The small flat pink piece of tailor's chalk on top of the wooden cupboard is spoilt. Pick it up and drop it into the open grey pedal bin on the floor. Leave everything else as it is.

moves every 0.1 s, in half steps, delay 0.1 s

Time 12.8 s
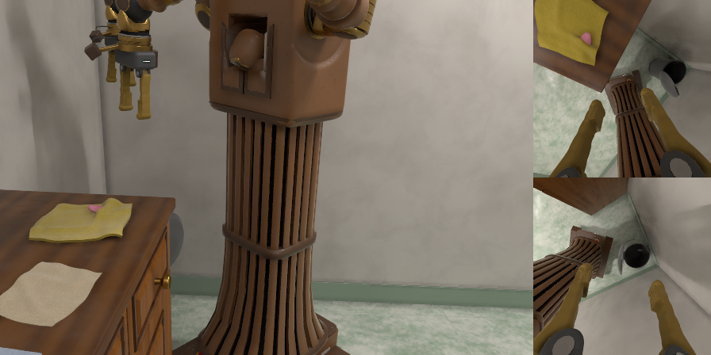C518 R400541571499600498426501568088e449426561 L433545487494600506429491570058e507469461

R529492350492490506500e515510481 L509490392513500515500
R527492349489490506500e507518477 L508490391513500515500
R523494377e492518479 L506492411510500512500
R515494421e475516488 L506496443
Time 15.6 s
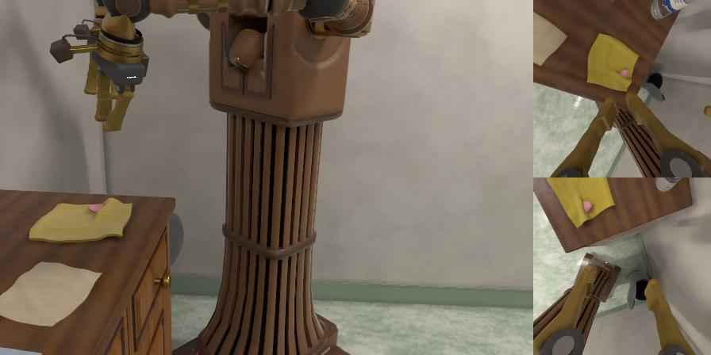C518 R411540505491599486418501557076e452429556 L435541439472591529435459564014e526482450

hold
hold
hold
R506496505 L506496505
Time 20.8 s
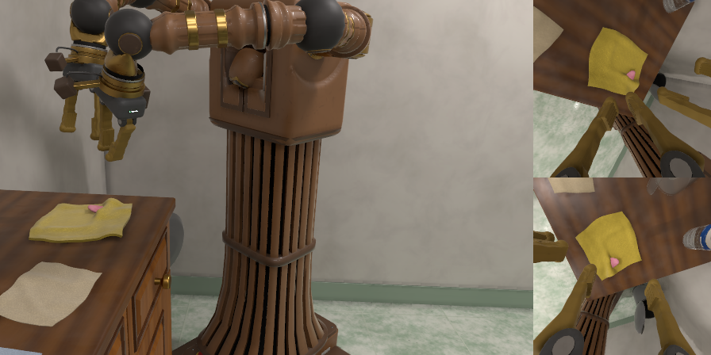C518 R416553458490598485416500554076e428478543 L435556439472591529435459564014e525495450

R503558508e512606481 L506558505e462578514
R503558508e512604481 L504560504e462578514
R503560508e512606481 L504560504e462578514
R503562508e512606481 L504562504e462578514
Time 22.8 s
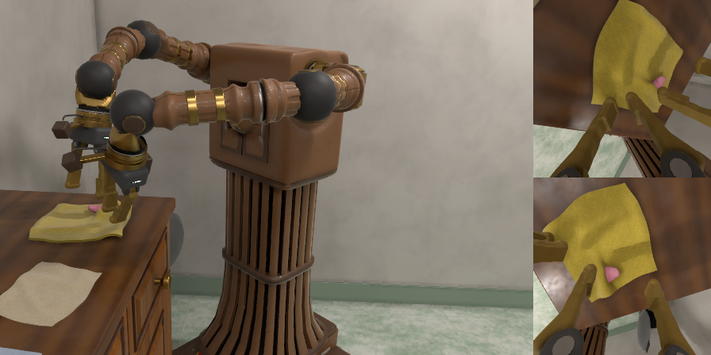C518 R416580458490598484416500554076e428508543 L435583439472591529435459564014e525524450

R505498507500500500460 L504498504500500500493
R506498505500500500460 L504500501
R509500502503500500460 L501502499
R510502501503500500460 L501506496
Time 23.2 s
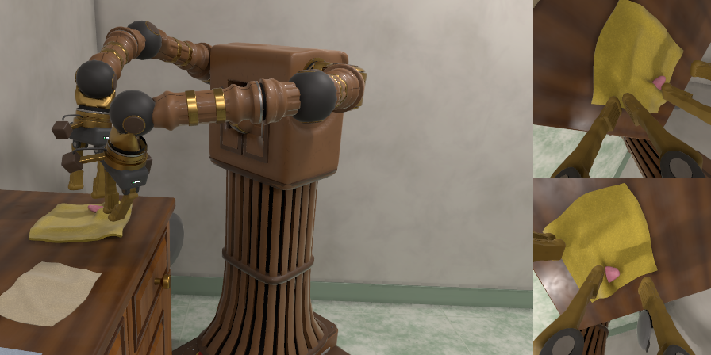C518 R416580458490598485416500554045e428508543 L435583439472591529435459564004e525525450

R511502499503500500465 L501508493
R513504501503500500500 L501508493
R511506502504500498500 L498508496
R511508502 L500508500
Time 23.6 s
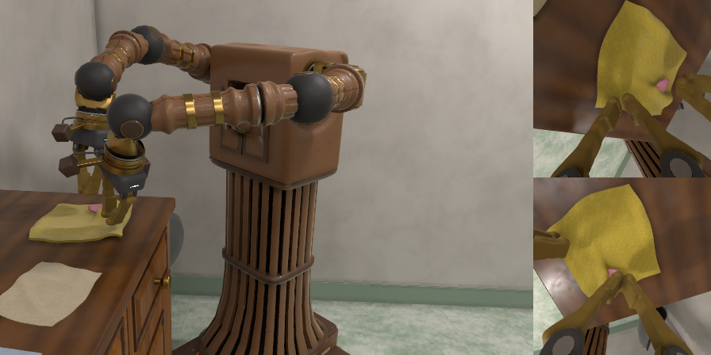C518 R417581456491599487416500554000e431511541 L435585437472591529435459564004e524525451

R512510505504498498500 L501510501
R512512508 L503512503
R512512511501500499500 L504514504
R509510514 L504514504
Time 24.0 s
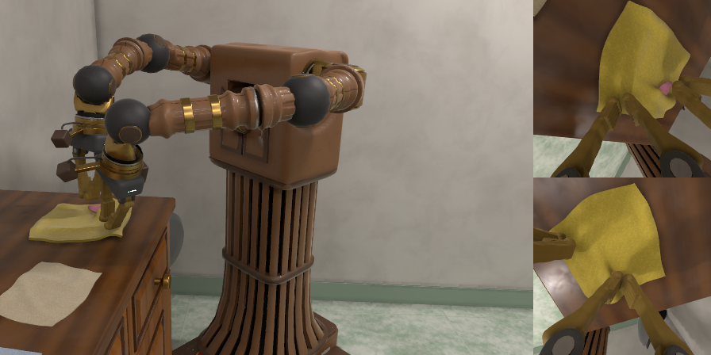C518 R418583454492599489416499554000e434515538 L434587437472591529435459564004e522527451

R506506517 L504514504
R506504517 L506514505
L506514505
R506498517497500500500 L504498504
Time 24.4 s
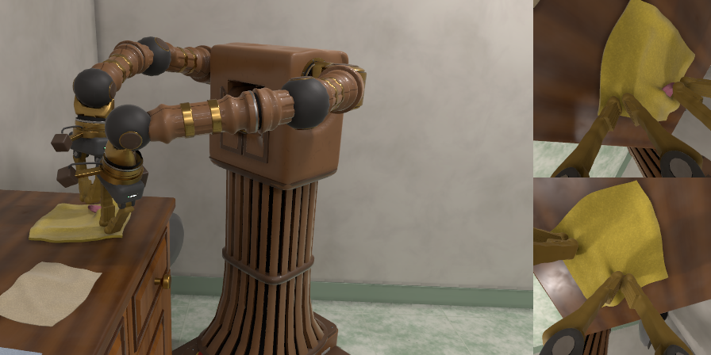C518 R418584454493599489416500554000e435517537 L434589437471591529435459564004e522528451

hold
hold
R505496515499500501500 L506498505
hold
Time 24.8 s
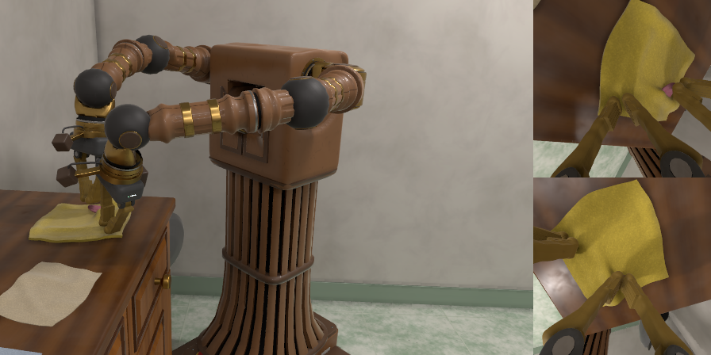C518 R419584454493599488416500554000e434516538 L434589437472591529435459564004e522528451

hold
hold
R503502514
R502506513
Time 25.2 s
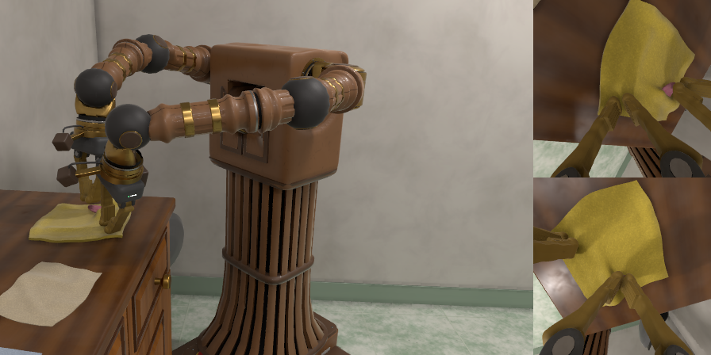C518 R419584454493599488416500554000e434516538 L434589437472591529435459564004e522528451

R501508514
R502510515
R505510515
R505512515
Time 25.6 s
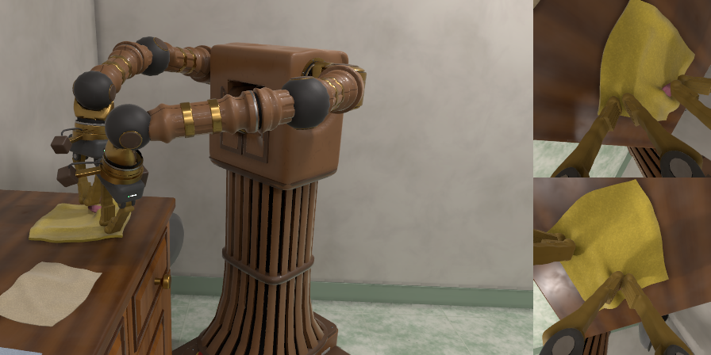C518 R418586454493599488416500554000e434517537 L434588437472591529435459564004e522528451

R508512515
R506514517
R506512517 L506500503
R504510517 L506504503
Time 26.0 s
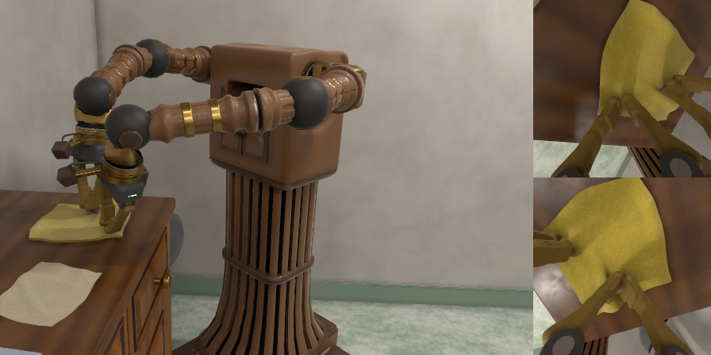C518 R418588454493599488416500554000e434518537 L434588437472591529435459564004e522528451

R501506517
R505496515499500501500 L504498504
hold
hold
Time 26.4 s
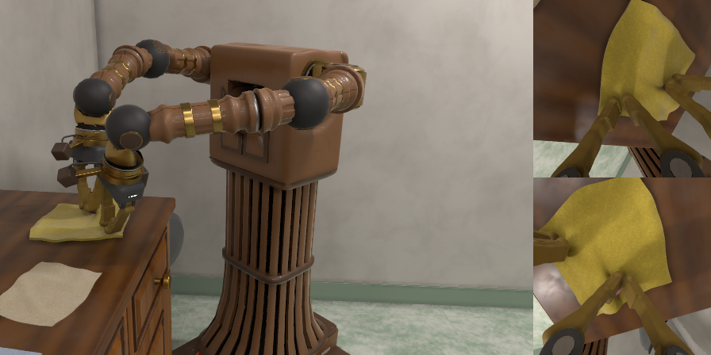C518 R418588454492599488416500554000e434519537 L434589437471591529435459564004e522528451

R508498515
hold
hold
R497498519
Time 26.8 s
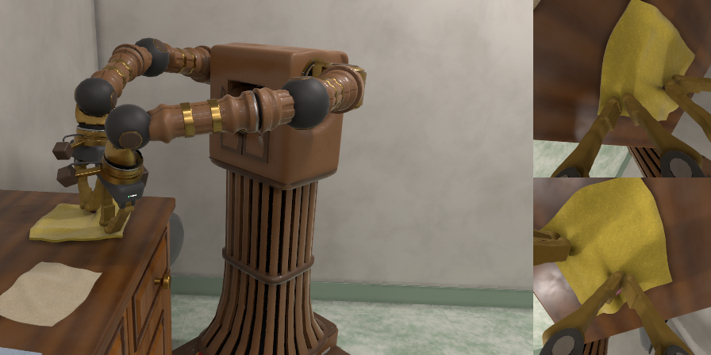C518 R418588454492599488416500554000e434518538 L434589437472591529435459564004e522528451

R487498523
R476500529
R473500532
R477500534
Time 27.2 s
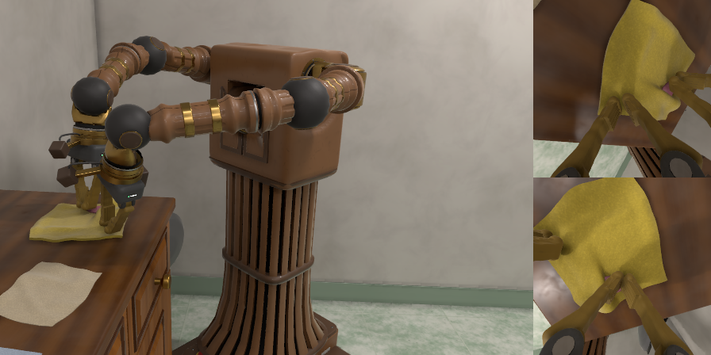C518 R415588456492599488416500554000e432517539 L434588437472591529435459564004e522528451

R482498532
R490498526499500501500
hold
hold
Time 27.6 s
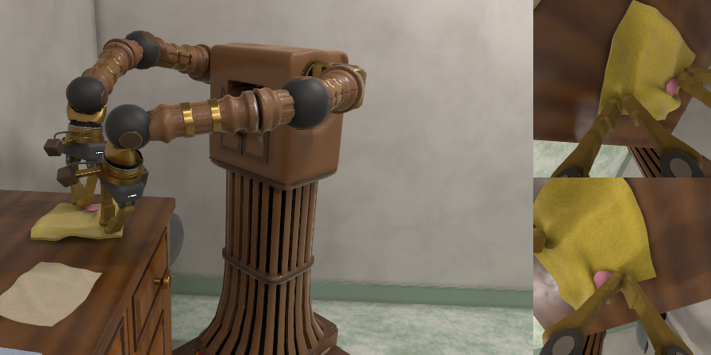C518 R412588459492599488416500554000e428514542 L434588437472591529435459564004e522528451

R503498511
hold
hold
hold
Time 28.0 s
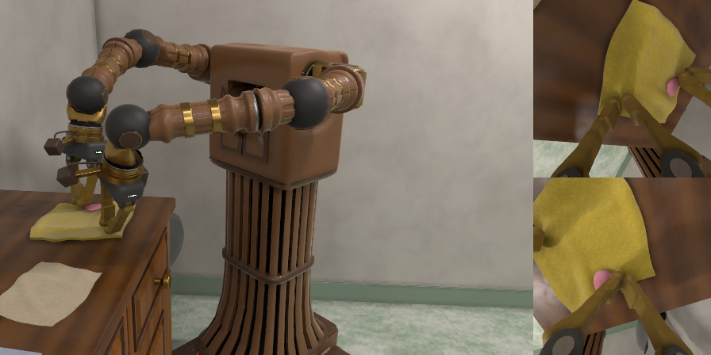C518 R412588460492599487416500554000e427513542 L434589437472591529435459564004e522528451

hold
hold
R503500508
hold
hold
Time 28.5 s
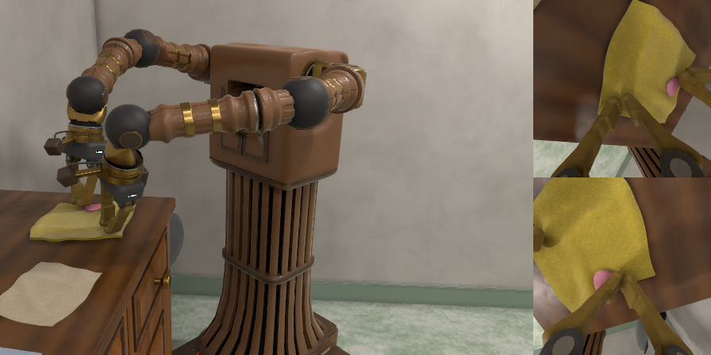C518 R412588460492599487416500554000e427513542 L434588437472591529435459564004e522528451

hold
R503490508 L506500505
R503482508500504500514
R506474508501516499512
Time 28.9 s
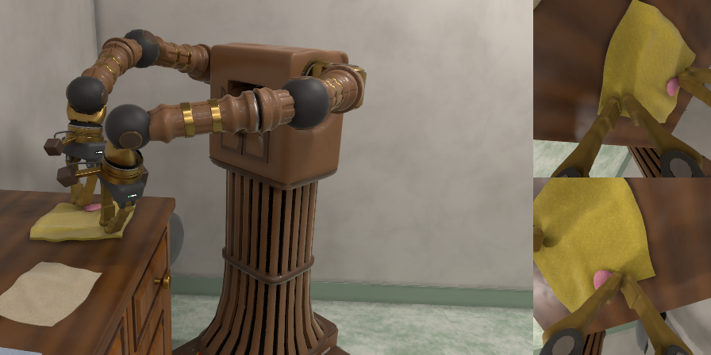C518 R412588460492599487416500554000e427513542 L434589437472591529435459564004e522528451

R510474509501530496529
R513478509501540496500
R516486512504546496538
R519492512504550496500 L504500504
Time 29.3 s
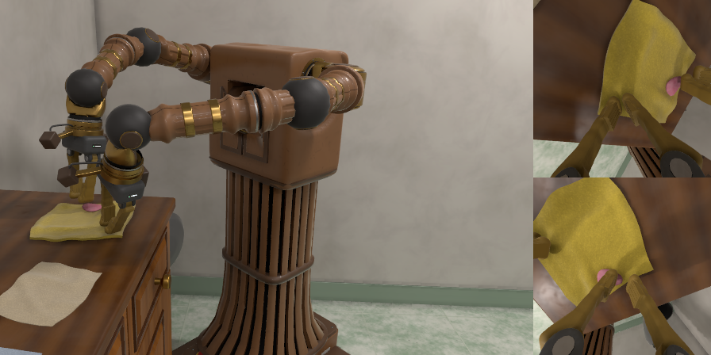C518 R412585460492599489424501564024e428512542 L434589437472591529435459564004e522528451

R519498515504550496519
R518500516504550496500
R516502518504550496500
R515502519504550496500
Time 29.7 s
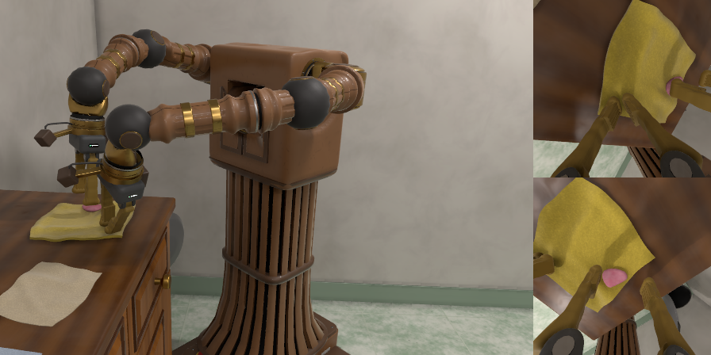C518 R414584460493599493441501581061e432513539 L434589437472591529435459564004e522528451

R516502520504548496500e523568478
R514500521503536497500e515564484
hold
hold
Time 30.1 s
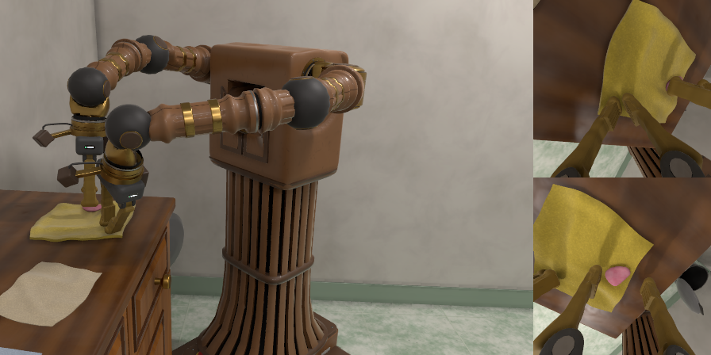C518 R416584460494600498467500594062e434517538 L434589437472591529435459564004e522528451

hold
hold
hold
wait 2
R506498517499500501490
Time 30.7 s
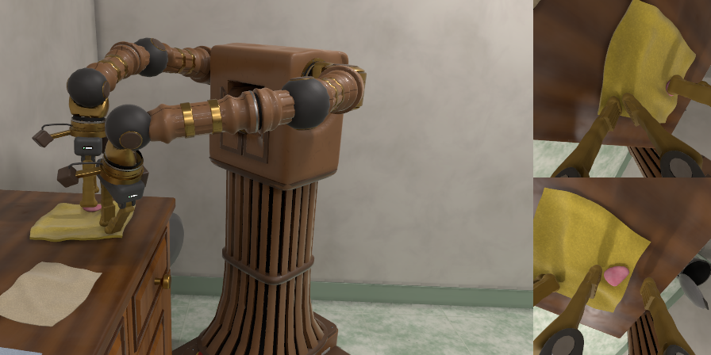C518 R416585460495600498471500596062e433518538 L434589437472591529435459564004e522528451

hold
hold
hold
R505498515500500500500
hold
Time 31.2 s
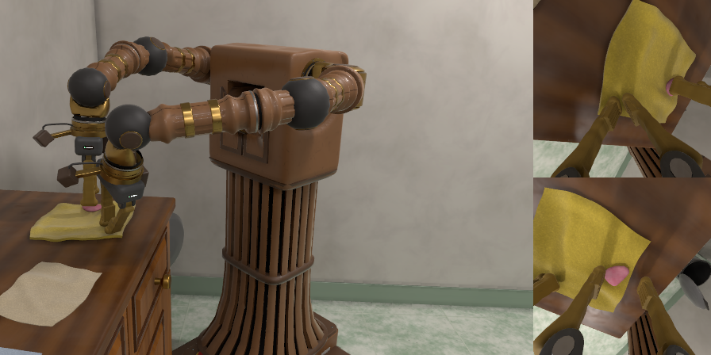C518 R416584461494600498471500596052e433517538 L434589437472591529435459564004e522528451

hold
hold
hold
hold
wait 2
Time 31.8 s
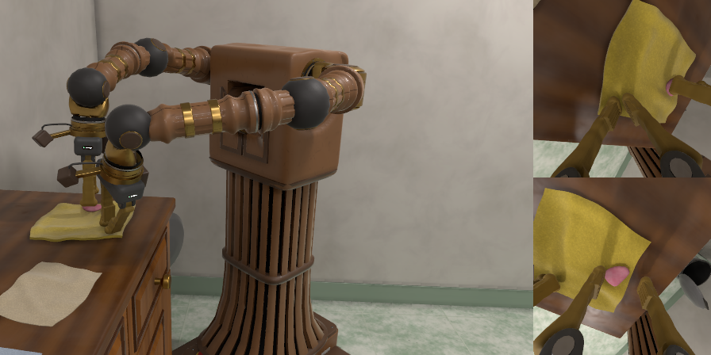C518 R416584460495600498471500596052e433518538 L434589437472591529435459564004e522528451

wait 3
R506500517497500503500
R508504512493498505500
R509506511492498506500
R509510511492498506500
R508510510
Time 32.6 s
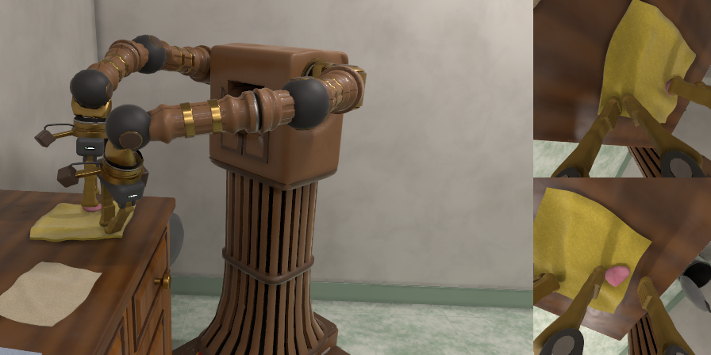C518 R417585460493600496470502595052e431516539 L434589437472591529435459564004e522528451

R508510510
R508512510
R506514511499500501500
R505514510
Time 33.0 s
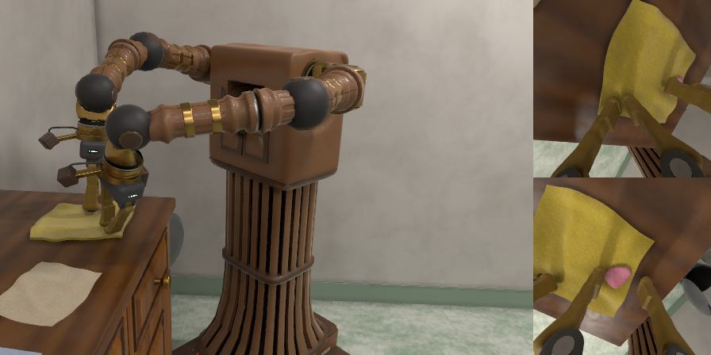C518 R417587460491599494470503595052e430515540 L434589437472591529435459564004e522528451

R503512508
R503510508
R505508510
R505498510 L504498504
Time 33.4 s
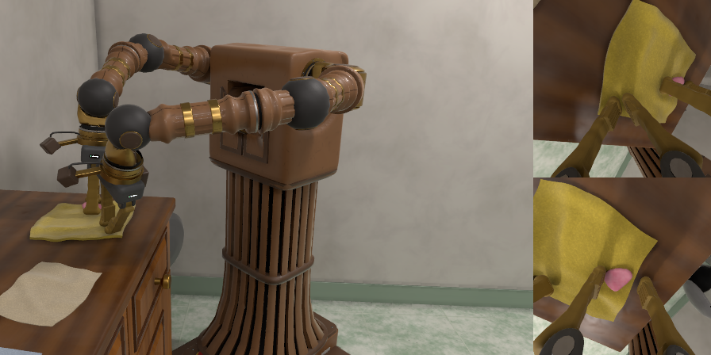C518 R417589460491599493470504595051e430516540 L434589437472591529435459564004e522528451

hold
hold
hold
hold
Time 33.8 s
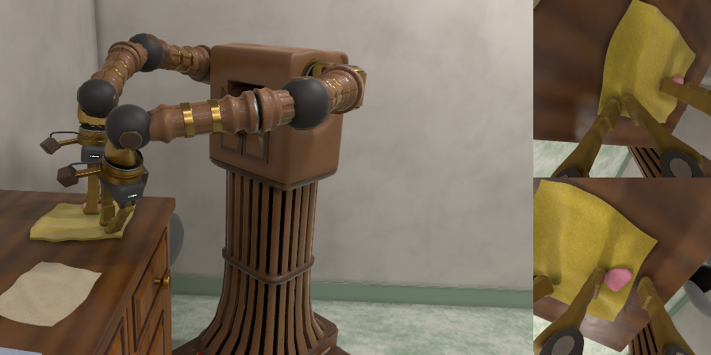C518 R417589460491599493470504595051e430515540 L434589437472591529435459564004e522528451

hold
R498498520500500500500 L509500502
R494500530 L511500499
R490500540501508499500 L515500495
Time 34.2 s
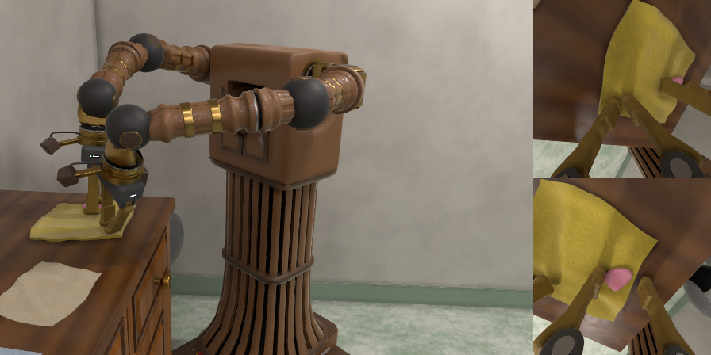C518 R417589460491599493470504595052e430515540 L434589437472591529435459564004e522528451

R492500544503516497500 L518500492
R495498544505524494500 L519500491
R498500541505528494500 L517498491
R497502538504526496500 L513498495
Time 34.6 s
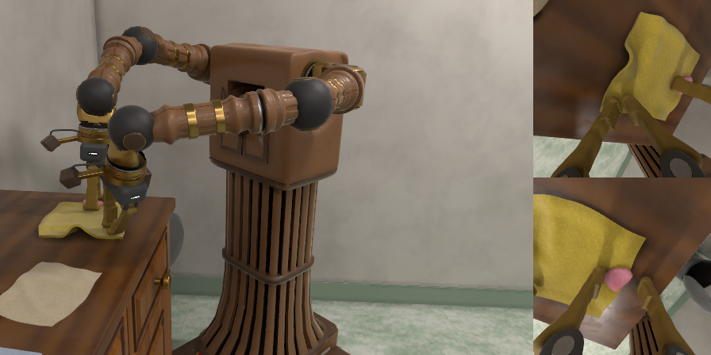C518 R416589466492600495476503597052e426511544 L436589435471591529435459564004e524528450

R499504534504524496500
R497506530503520497500
R497508527503516497500
R497506527504514498500
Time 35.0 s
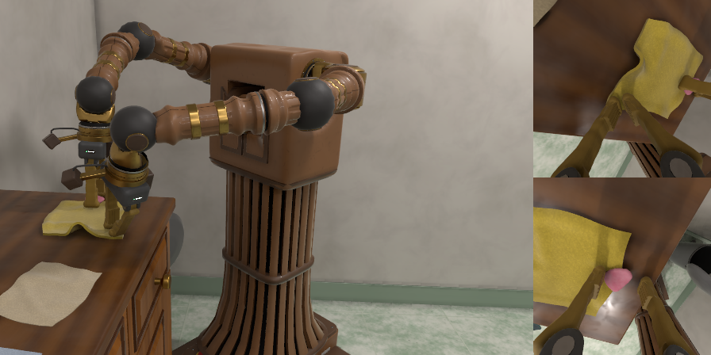C518 R415589470495600497490503599052e423509546 L437589434471591529435459564004e524528450

R498504526506512497509
R499492516507512495500
R500482506507512495500
R500482500
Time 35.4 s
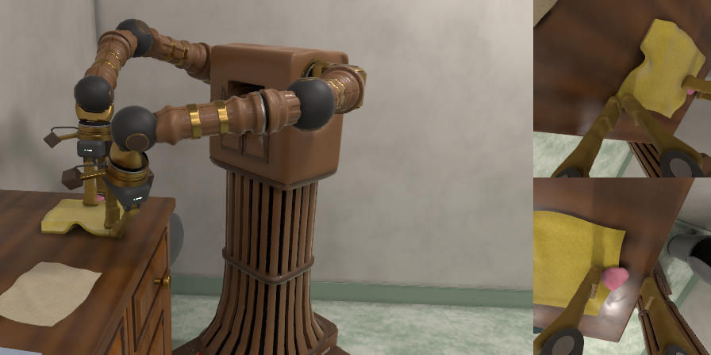C518 R415589473497600498497501600062e422507547 L437589434472591529435459564004e524528450

hold
R504492504
hold
hold
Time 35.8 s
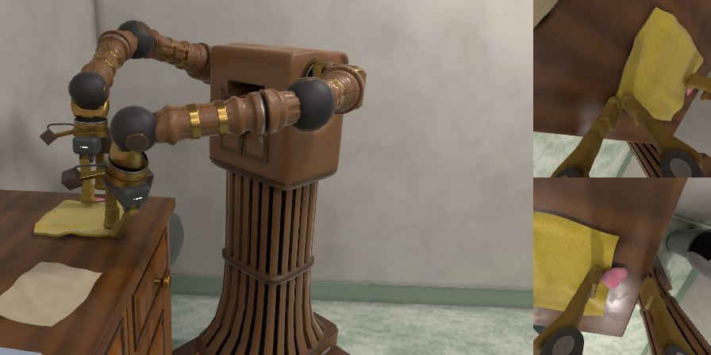C518 R415587472498600501501499600061e423508546 L437589434472591529435459564004e524528450

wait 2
R503496503
hold
R503498503
hold
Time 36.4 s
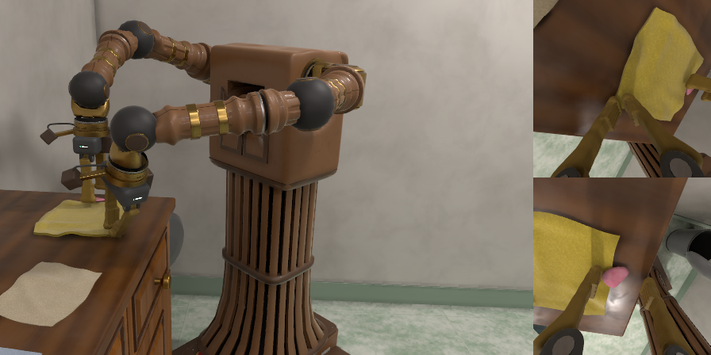C518 R415587472498600501500499600061e423508546 L437589434472591529435459564004e524528450

hold
hold
L502488507
L495480509
R502500504 L481478515
